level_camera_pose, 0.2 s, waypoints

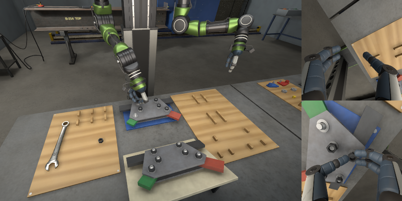R -48 486 574, 0 100 0, -73 0 69, 12, tips 0 -14 129, 12 14 130, -12 14 130. L 492 373 791, 0 100 1, -31 0 -95, 55, tips 0 37 146, 12 -35 146, -12 -36 146. Base. Camera 537, 2 63 77, 100 -4 0
R488622393500600500427500569012t500500500i500500500m500500500 L623593448500600501469500405055t500500500i500500500m500500500 B500500500

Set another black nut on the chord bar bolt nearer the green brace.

R488623393500600500427500569000t500503499i500497499m500498499
